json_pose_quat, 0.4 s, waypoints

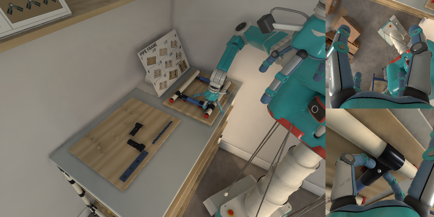R 171 -481 841, 8 -8 -99, 92 39 4, 24, tips 0 -19 110, 98 0 106, 0 18 111, -97 0 107. L 418 -17 1391, 0 0 -100, 0 -100 0, 126, tips 0 73 123, 73 0 123, 0 -73 123, -73 0 123. Base. Camera 772 130 1616, -32 -64 -70, -89 45 0
{"right": {"position": [0.171, -0.481, 0.841], "rotation": [0.055, 0.552, 0.832, -0.012], "gripper": 0.024, "thumb": [0.000, -0.019, 0.110], "index": [0.098, 0.000, 0.106], "middle": [0.000, 0.018, 0.111], "ring": [-0.097, 0.000, 0.107]}, "left": {"position": [0.418, -0.017, 1.391], "rotation": [0.001, -1.000, 0.000, 0.002], "gripper": 0.126, "thumb": [0.000, 0.073, 0.123], "index": [0.073, 0.000, 0.123], "middle": [0.000, -0.073, 0.123], "ring": [-0.073, 0.000, 0.123]}, "base": [0.000, 0.000, 0.000]}

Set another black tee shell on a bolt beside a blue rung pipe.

{"right": {"gripper": 0.030, "thumb": [0.000, -0.024, 0.111], "middle": [0.000, 0.022, 0.111], "ring": [-0.098, 0.000, 0.107]}, "left": {"position": [0.417, -0.017, 1.391]}}
